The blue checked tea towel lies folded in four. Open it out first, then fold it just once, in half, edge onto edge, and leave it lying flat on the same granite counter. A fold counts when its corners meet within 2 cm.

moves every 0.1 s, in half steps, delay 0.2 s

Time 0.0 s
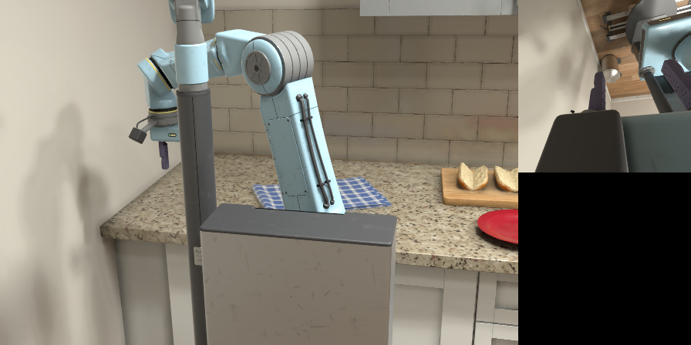C519 R449608580499600500596501473072e508545525

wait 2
R503500500 B500501500
R506500499 B500503500
R507500498 B500504500
R510500497 B500505500
R514500495 B500506500
R514500495 B500507500
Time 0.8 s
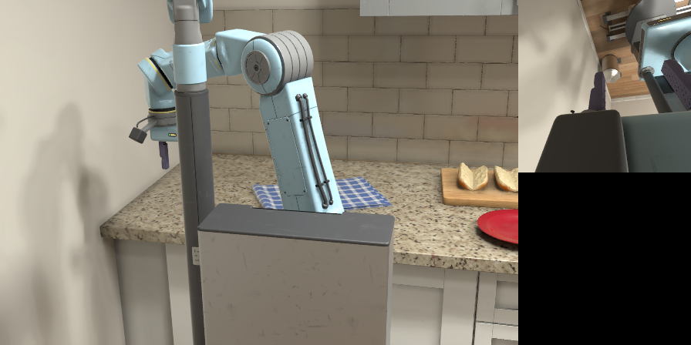C519 R449608580499600500596501473072e508545524

R516500495 B500509500
R519500495 B500510500
R519500495 B500511500
R522500494 B500511500
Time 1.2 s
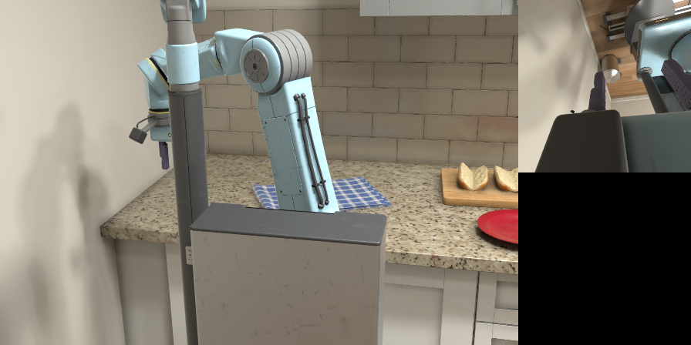C519 R449608580499600500596501473072e507544524

R525500494 B500512500
R526500492 B500513499
R526500492 B500514499
R529498492 B500515500
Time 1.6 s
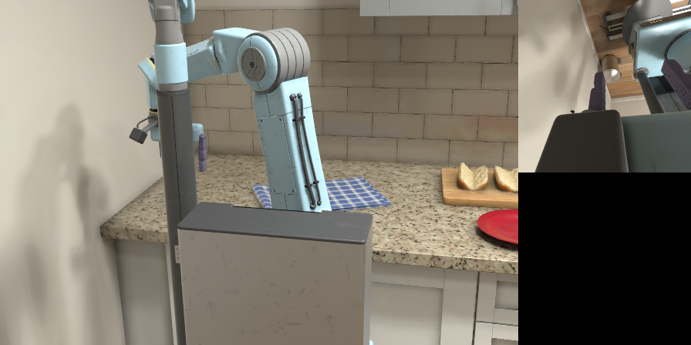C519 R449608580499600500596501473072e506544523

R530500490 B500515500
R530500490 B500516500
R532500492 B500516500
R532500492 B500517500
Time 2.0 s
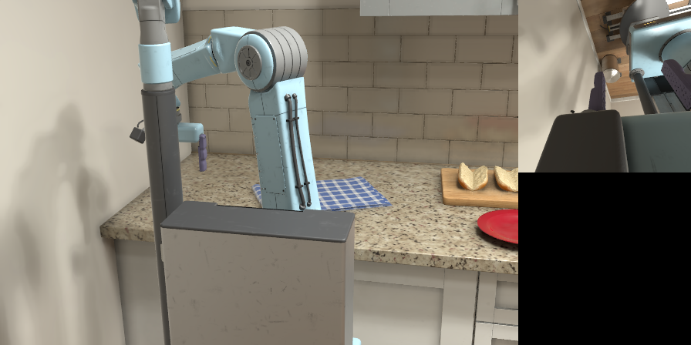C519 R449608580499600500596501473072e505543521

R533500490 B500517500
R533498490 B500517500
R533500490 B500517500
R532500492 B500517499
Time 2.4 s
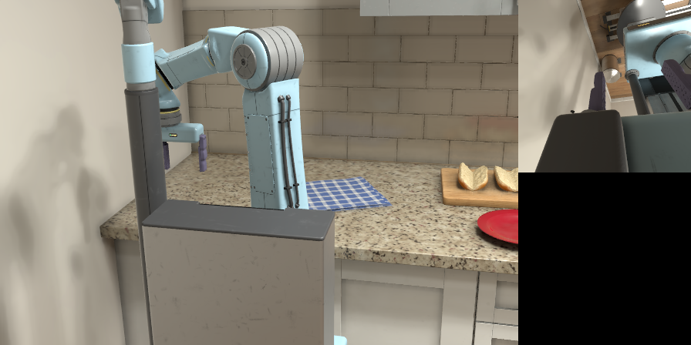C519 R449608580499600500596501473072e503543520

R535500491 B500517499
R532500492 B500516500
R533500490 B500516500
R530500490 B500516500
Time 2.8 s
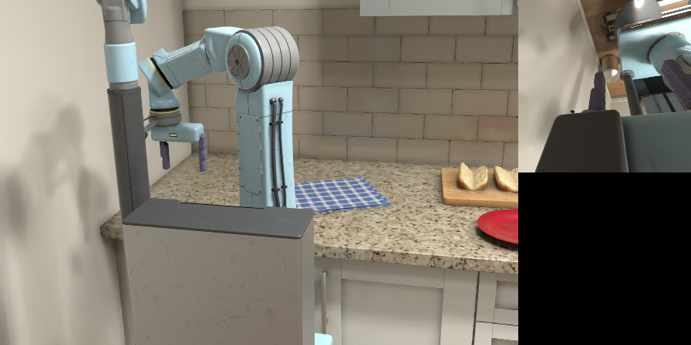C519 R449608580499600500596501473072e501543518

R530500490 B500516500
R529500492 B500515500
R528498494 B500514500
R526500492 B500514500
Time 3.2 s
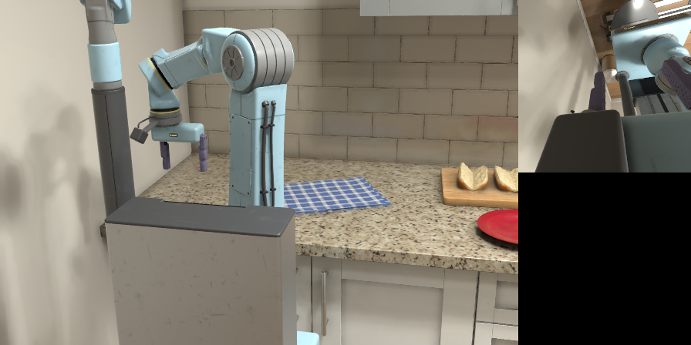C519 R450608580499600500596501473072e499543516

R523500493 B500513500
R522500494 B500512500
R522500494 B499511500
R519500495e518502493 B499510500
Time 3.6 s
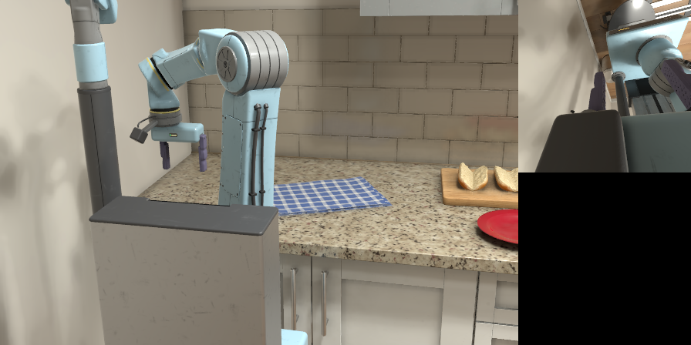C519 R449608580499600500596501473072e497543515

R518500493 B501509499
R515500497 B501508499
R512500497 B499507500
R511500496 B499506500
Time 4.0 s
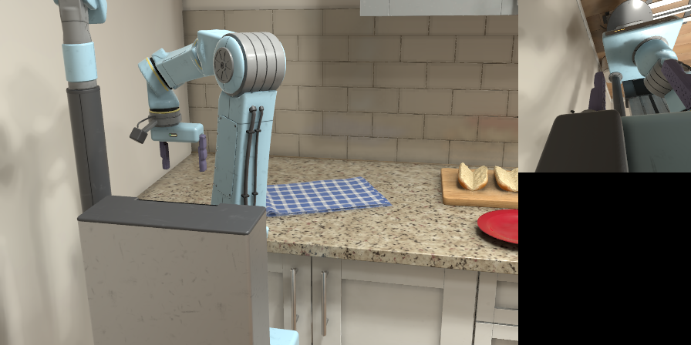C519 R450608580499600500596501473072e496544514

R510500497 B500504500
R507500498 B500503500
hold
hold
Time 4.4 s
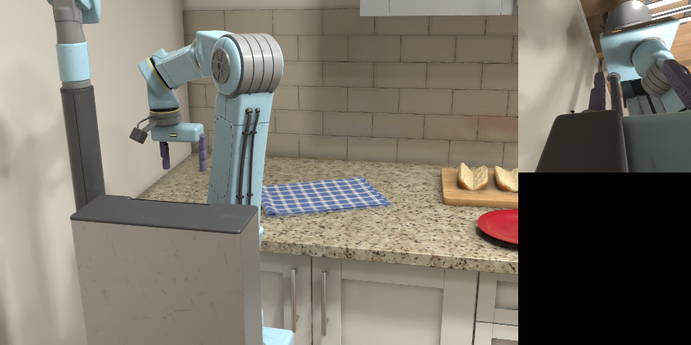C519 R450608580499600500596501473072e495544513

hold
hold
hold
R514504511500498500500
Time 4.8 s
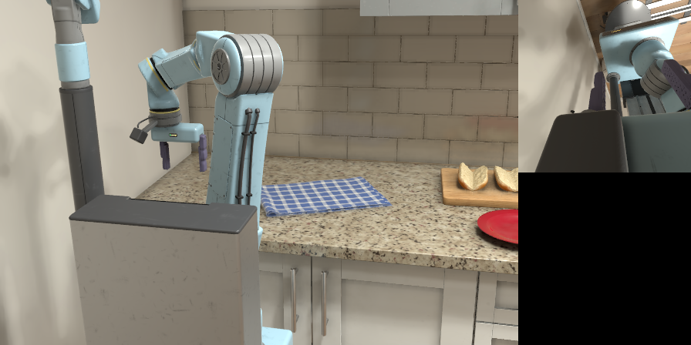C519 R450608579499600500596501473072e495544513

R531510522500496500497
R552516538500494500500
R568520550500494500497
R579522558500492500500
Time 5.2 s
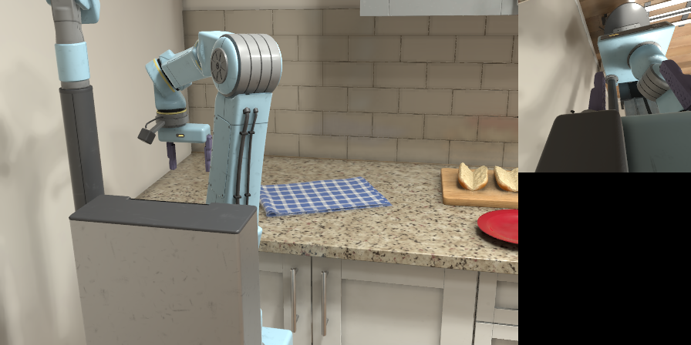C519 R456610584499600500597501475069e494544514

R582522561500490500500
R583524562501492498500
R583526562501492498495
R583524562500490500500
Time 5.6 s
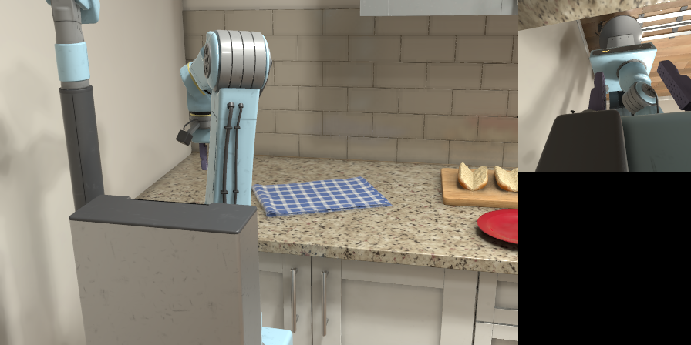C519 R471614595499600500598501481067e491543518

R585524563500490500500
R585526563501492498500
R586526562501492498496
R585526563501492498500
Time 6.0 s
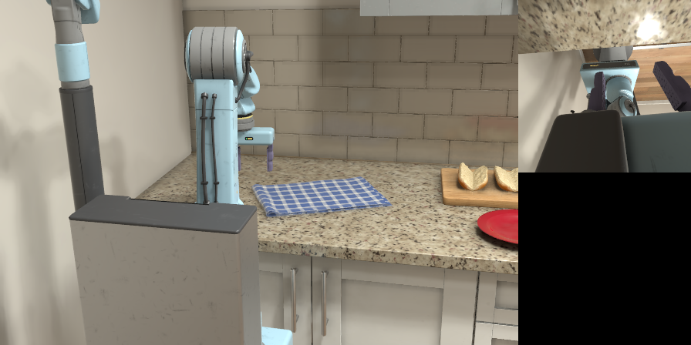C519 R489620609499600500599501488062e482543530

R585524563501492498500e465526607
R585524563500490500500
R585526563500490500495
R585526563501492498500
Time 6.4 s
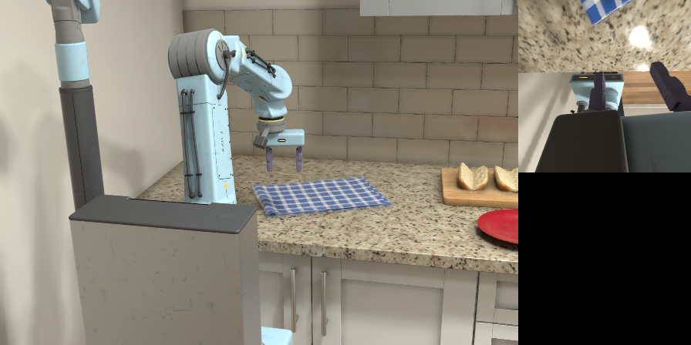C519 R507625622500600500600500494058e473547551

R584526565501492498500
R582526564502490501500
R585526563502490501496
R583526562501492498500
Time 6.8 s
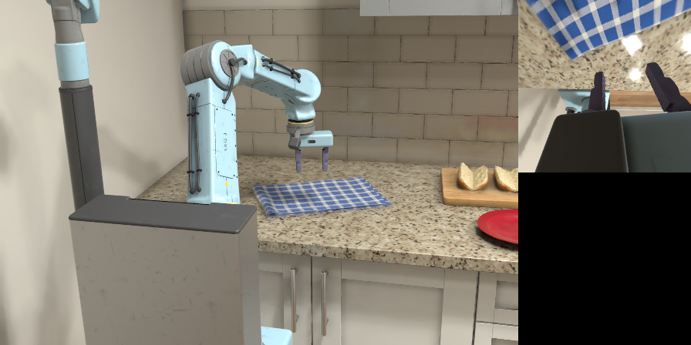C519 R525631636500600500600500501053e476555573

R584526565501492498500e557564574
R584526565502492501500
R584526565502492501496
R582526561500492500500
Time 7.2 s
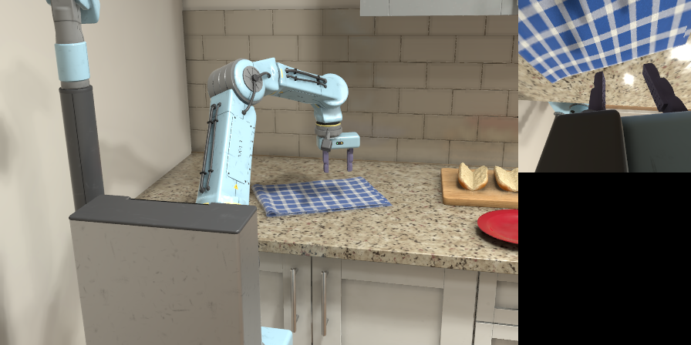C519 R544636649500600500600500508049e488567589

R574524558500492500500
R557520544502492501500
R538514529
R518506516
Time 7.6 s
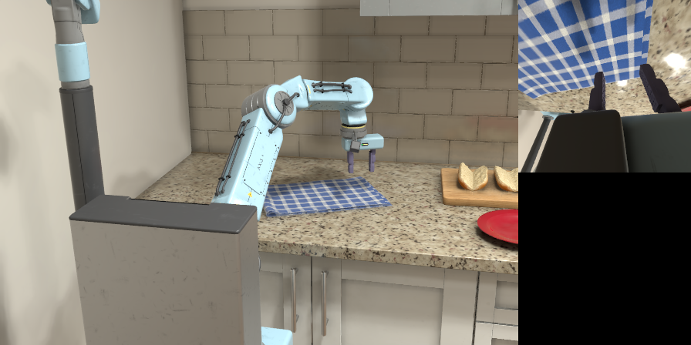C519 R561641663500600499599500515045e508587602

hold
hold
hold
R499512502
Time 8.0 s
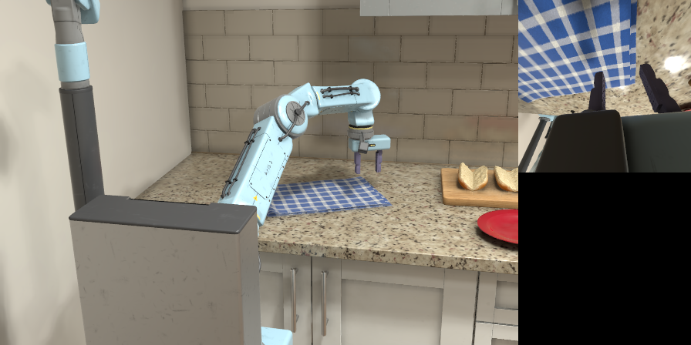C519 R564642665500600500599500515045e511590603

R496522502
R494530501500498500500
R494530501
R494530501
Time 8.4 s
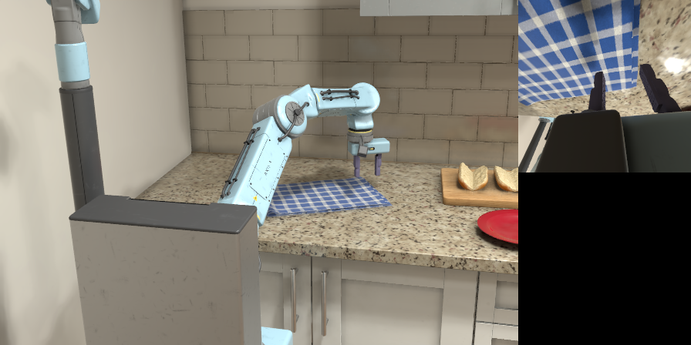C519 R563645665500600500599500516045e510590604

R497530500
R497530500
R497530500
R498530499e490510510
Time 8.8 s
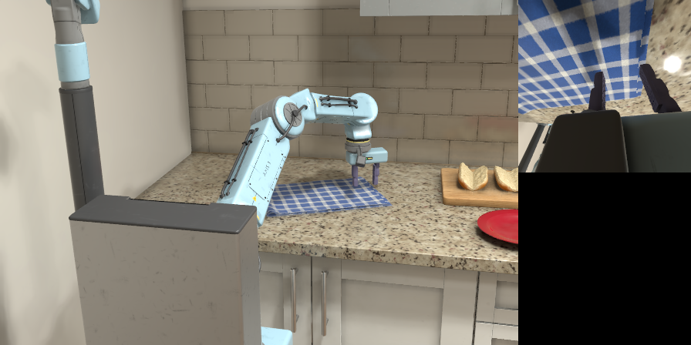C519 R562653665500600500599500516045e509591605

R500526500e491510508
R500516500
R500512500
R500512500499500502500
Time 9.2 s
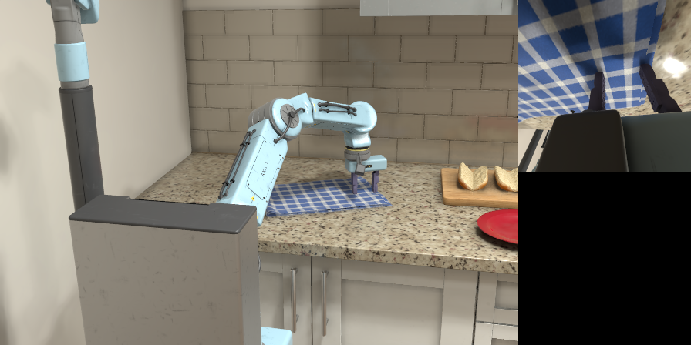C519 R562657665501600501599499516045e508593606

hold
R498510499
R499510489499502502500
R500510477499504502500
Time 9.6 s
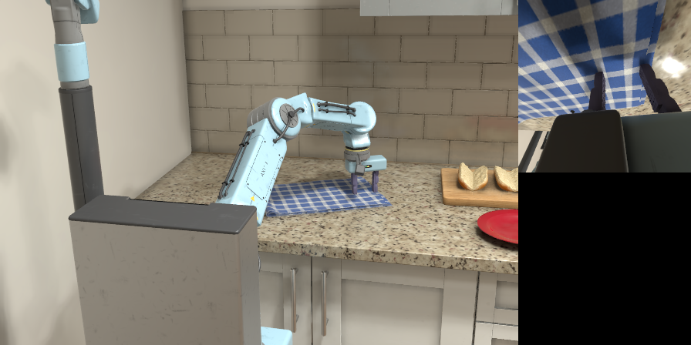C519 R562657665501600501599499516045e507592606

R500510470498506503500
R502510468499508504500
R500510467499508504500
R501510466498508503500
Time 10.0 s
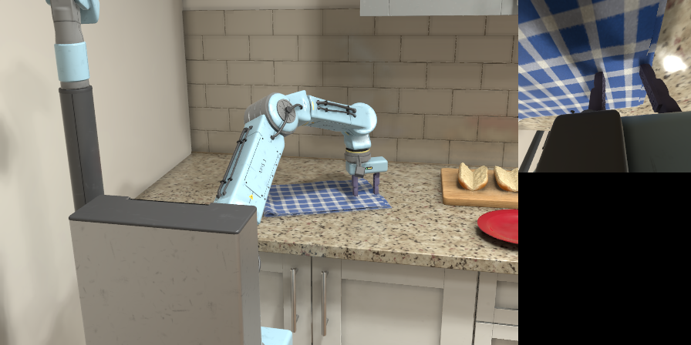C519 R562657660501600501599499512045e505588604

R500510467498508503500
R501508466499506502500
R500508464499506502500
R501508466498508503500
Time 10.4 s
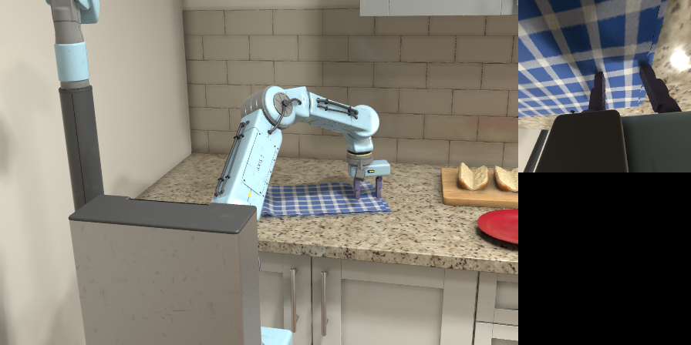C519 R563657654501600501600499508045e504585602

R501508466498508503500
R501508466498508503500
R500508467498508503500
R500508467499508502500
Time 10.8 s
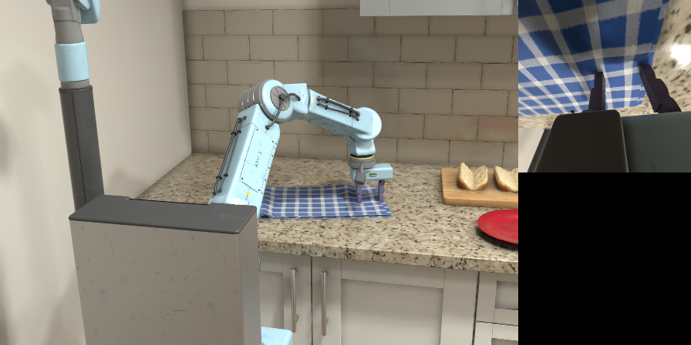C519 R563657647501600501600499503045e503580599

R500506467499506502500
R500506467499506504500
R501506466499508504500
R501506466499508502500e493490492
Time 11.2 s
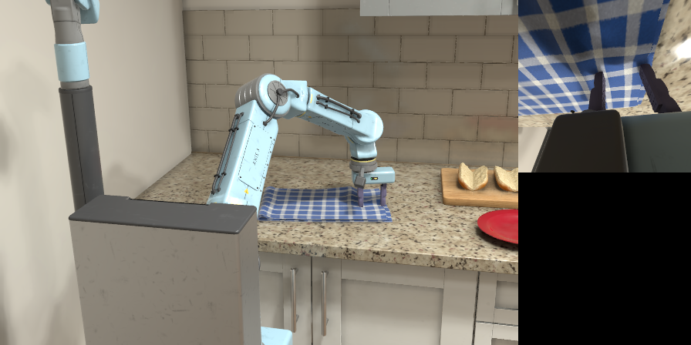C519 R563657641501600500600499498045e501577596

R500506467499506502500
R499506469499506502500
R501506466499508502500
R500506467499508502500
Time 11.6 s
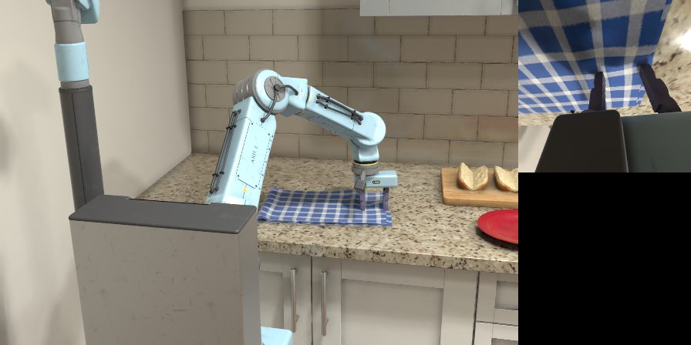C519 R563657634501600501600499493045e500574594

R500504467499506502500
R501504466499506504500
R501504466499508504500
R501504466499508502500
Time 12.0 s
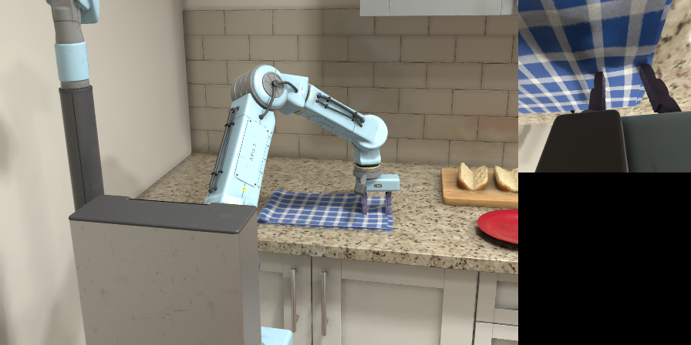C519 R564657626501600500599499488045e500570590

R502504468499506502500
R503504470499506502500
R506504472499508502500
R507504475499508502500
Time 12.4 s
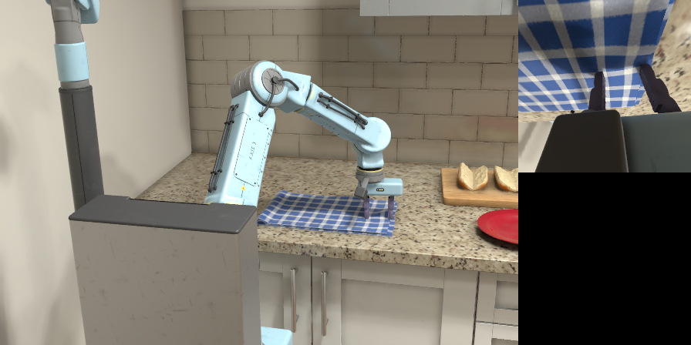C519 R564657620501600500599499483045e500569588

R511504476500506503500
R514504478502504501500
R517504481e510504500
R519504482499502502500
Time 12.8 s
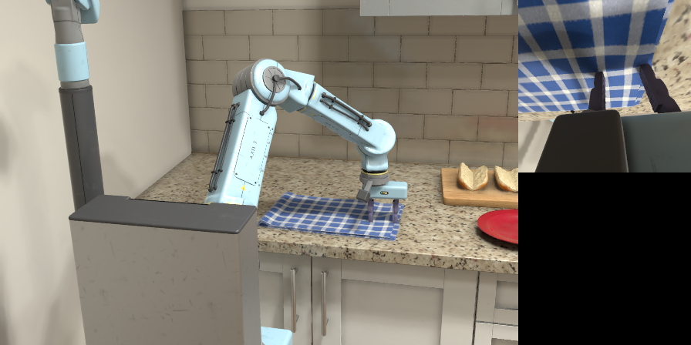C519 R567657615501600501598499478045e501567586

R524504486
R525504487
R529504489
R532504492
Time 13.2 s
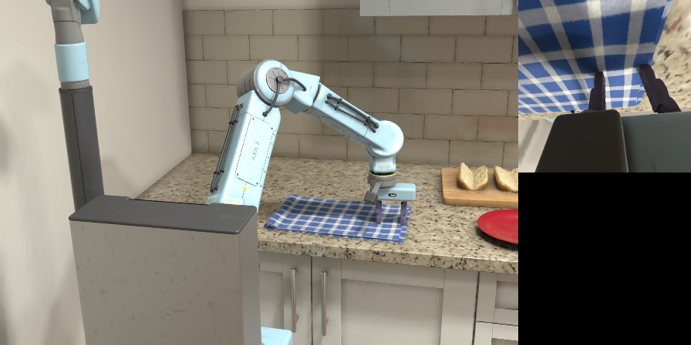C519 R571657612501600500597499477045e504568586

R532504492
R531504493
R529504492
R528502494
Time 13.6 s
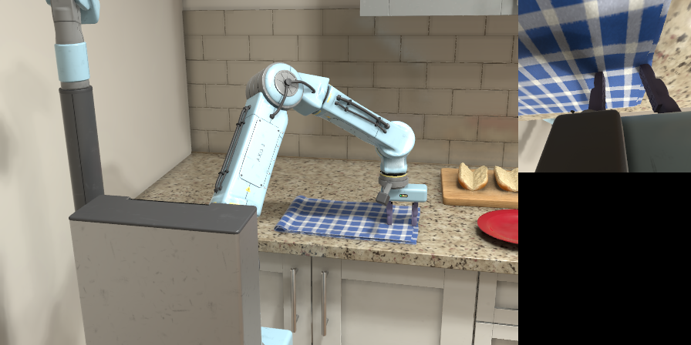C519 R578657610501600500597499477045e509570586

R516498495
R506494499
R506490499500500503500
R510488497501500506500
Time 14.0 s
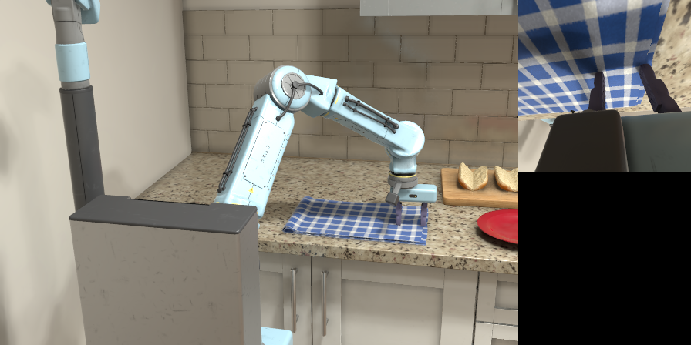C519 R581657609500600500597500477045e511571586

R512486497501500506500
R511486499502500504500
hold
hold
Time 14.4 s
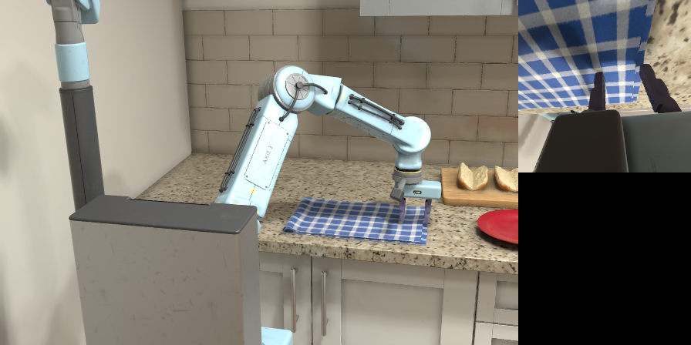C519 R583654609497600500597503477045e514571585

hold
R500500500
hold
R500508503500502500500
R499516504500506500500
R499520502
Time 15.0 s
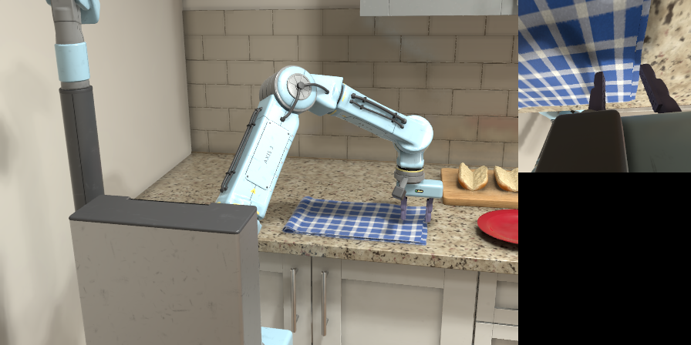C519 R584654609497600501597503477045e515571584

R500518500
R500512500
hold
hold
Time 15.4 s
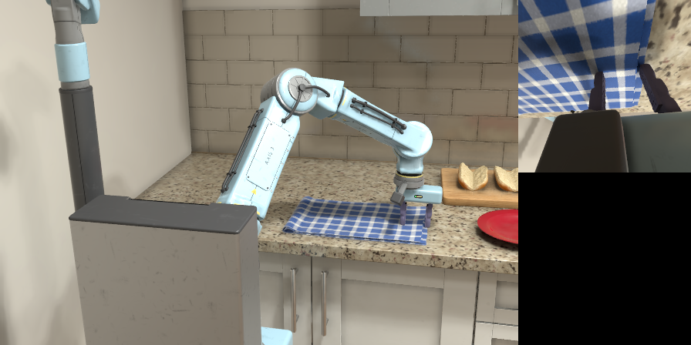C519 R584657609497600501597503475045e515572586

hold
R500502500500500503490
hold
hold
R497504500500500500500
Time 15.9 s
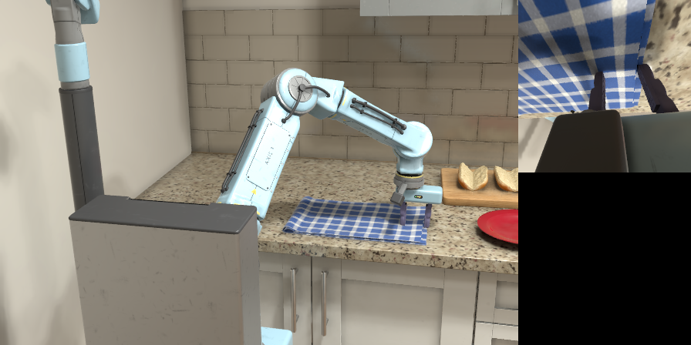C519 R584657609497600501597504474039e515572586

R497504500500500500491
hold
hold
hold
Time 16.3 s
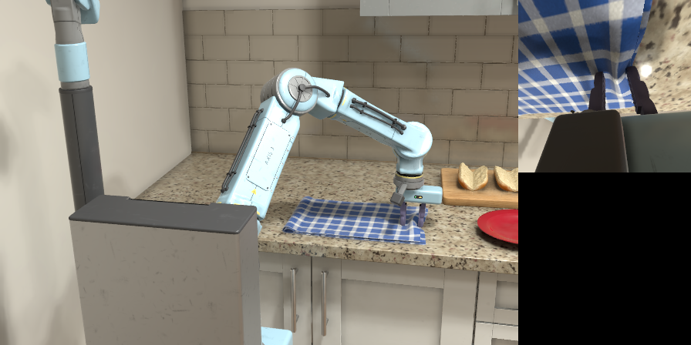C519 R584657609497600501597503474027e515572586

R500502500499500502491
hold
hold
hold
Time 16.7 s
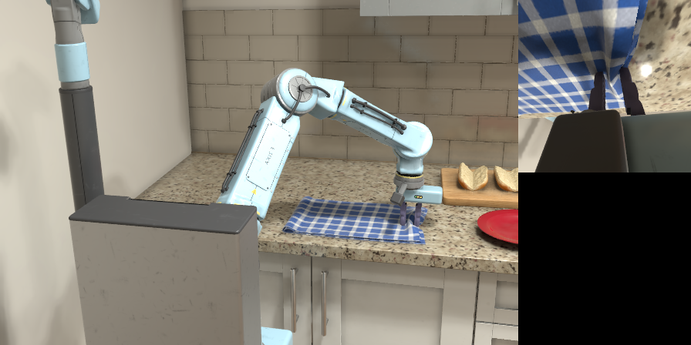C519 R584657609497600501597504474018e515573586

R499502502500500500491
hold
hold
hold
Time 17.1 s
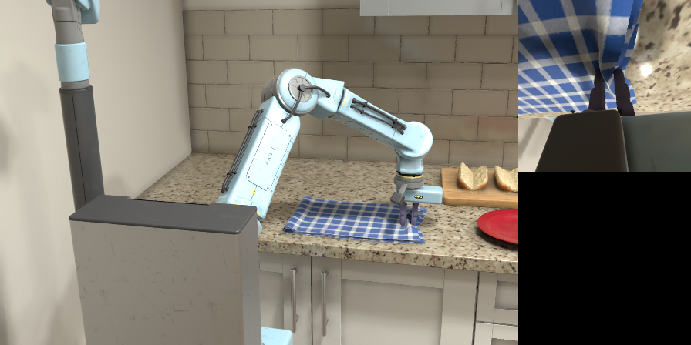C519 R584657609497600501597503474010e515573586

R498502499500500500491
hold
hold
hold
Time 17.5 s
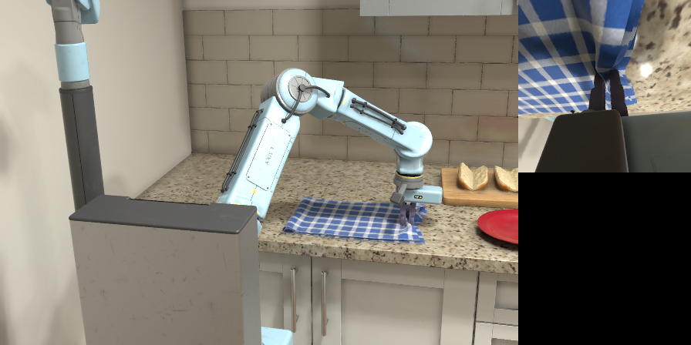C519 R584657609497600501597503474006e515572586

hold
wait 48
R500500500
R499494502
R497484500
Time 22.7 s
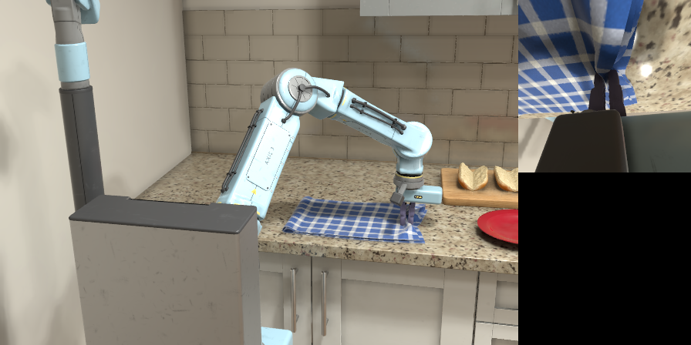C519 R584657609497600501597503474005e515572586

R496476502e490492497
R496472502e490492497
R496470502e489490494
R496468499
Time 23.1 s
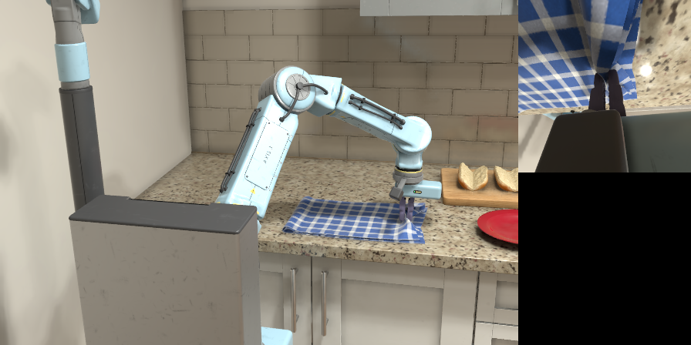C519 R583653609497600501597504474005e514571585

R494470501
R496474502
R497482500
R499490502
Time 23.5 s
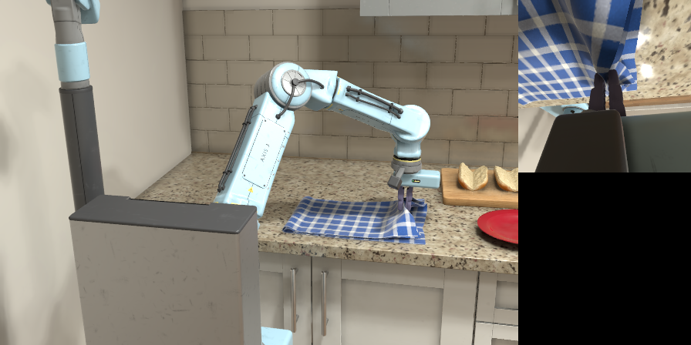C519 R582646609497600501597503474005e511568583

hold
hold
hold
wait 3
R501512498
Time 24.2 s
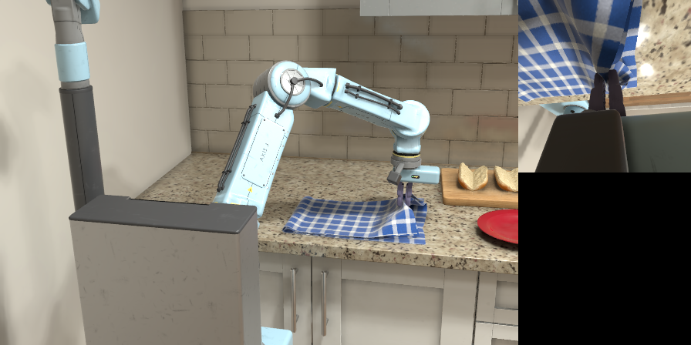C519 R582645610497600501597504474005e511568582

R504522498
R506528499
R506530499
R504532498
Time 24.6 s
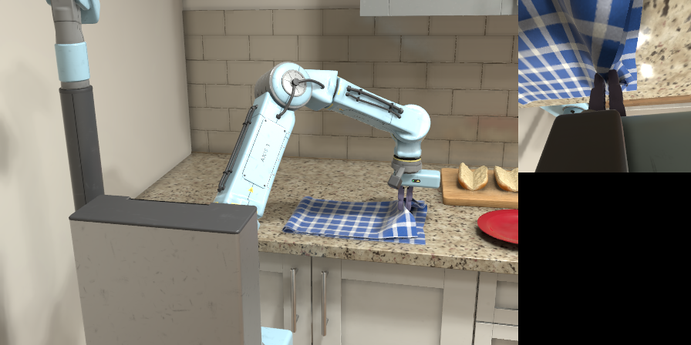C519 R582649609497600501597504474005e512569583

R504530498
R504528498
R504526498500500500510
R503516500500500500504
